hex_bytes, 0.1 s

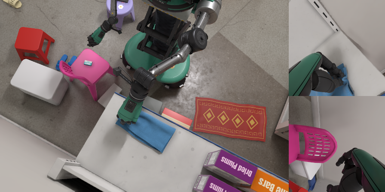R -333 1612 854, -77 61 17, -22 1 -98, 34, tips 15 13 125, 15 80 126, 7 43 74, -10 40 66, -21 39 60. L -55 1037 216, -4 100 -6, 50 7 86, 0, tips 15 -37 126, 25 -50 126, 6 -51 126, -10 -40 61, -21 -40 55. Camera 2189, 2 96 28, 100 -2 0

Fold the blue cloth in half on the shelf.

800800800800800800A5A800800800800800800800800800800800800800800800800800800800800800FFF8008008008008008008008008008017FF7EA800800800
